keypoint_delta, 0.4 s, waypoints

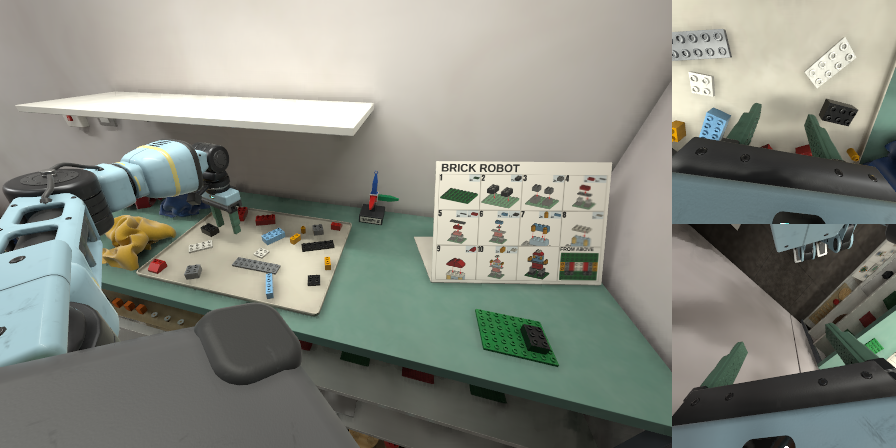R 318 102 -229, 0 100 0, -64 0 77, 110. L -321 432 626, 0 100 -1, -86 0 51, 62. Base. Head 50 34. Camera 488, 0 56 83, 100 0 0

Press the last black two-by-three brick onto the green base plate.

R500500500 L418505540499499502497501500 B500500500
